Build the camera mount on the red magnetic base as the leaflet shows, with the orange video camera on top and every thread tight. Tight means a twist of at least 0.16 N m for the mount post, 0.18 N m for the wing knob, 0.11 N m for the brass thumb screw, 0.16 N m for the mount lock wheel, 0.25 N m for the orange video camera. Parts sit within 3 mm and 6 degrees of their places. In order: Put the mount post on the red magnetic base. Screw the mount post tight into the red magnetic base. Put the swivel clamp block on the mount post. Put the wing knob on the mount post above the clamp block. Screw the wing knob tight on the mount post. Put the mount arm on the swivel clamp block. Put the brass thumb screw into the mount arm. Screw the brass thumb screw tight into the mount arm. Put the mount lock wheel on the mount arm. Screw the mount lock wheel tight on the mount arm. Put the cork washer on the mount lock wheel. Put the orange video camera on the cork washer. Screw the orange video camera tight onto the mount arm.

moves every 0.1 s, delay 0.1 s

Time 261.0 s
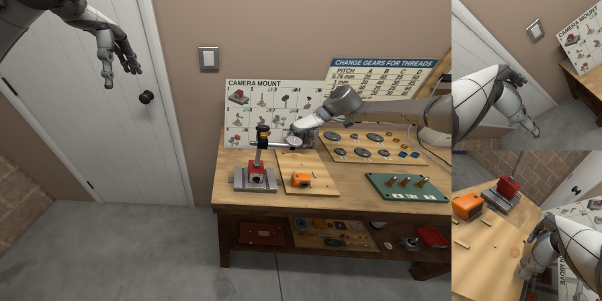C540 R576609386500600500400500507024t515522622i517579624m507547580r489544571e620534308 L437532367500600499493499400104t509510633i525388635m507387635r489387631e375538309

R500500493
R499500495
hold
R500499499
hold
hold
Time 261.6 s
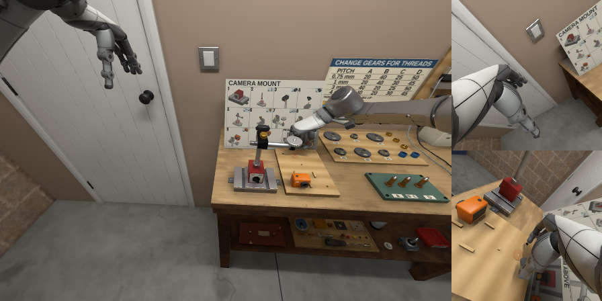C540 R576609384500600500400500507024t515522622i517579624m507547580r489544571e622533306 L437532367500600499493499400104t509510633i525388635m507387635r489387631e375538309

hold
R500502499
R500505499
R500509499e495504505
R500512499e494506507
R500513499e496509505
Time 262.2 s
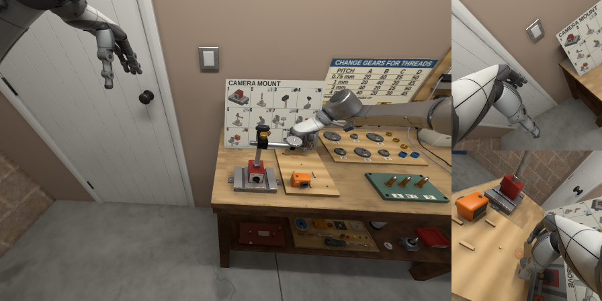C540 R576612384500600500400500507024t515522622i517579624m507547580r489544571e621534306 L437532367500600499493499400104t509510633i525388635m507387635r489387631e375538309

R500512499t500501500i500498500e497510504
R500509498t501505500i501494500e497509505
R500505498t501508500i501491500e498507503
R500502499t502510500i501495500
R500501499t501504500i501495500
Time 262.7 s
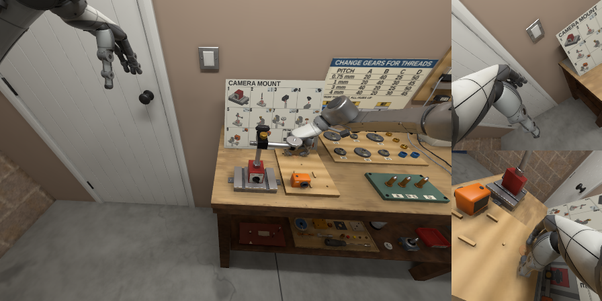C540 R576617384500600500400500507015t516528622i518572624m507547580r489544571e621536307 L437532367500600499493499400104t509510633i525388635m507387635r489387631e375538309

Ri500499500
Rt500502500i500495499m500500499r500500499
Rt500503499i500495498m500500496r500500497
Rt500504499
Rt500504499m500500496r500500497
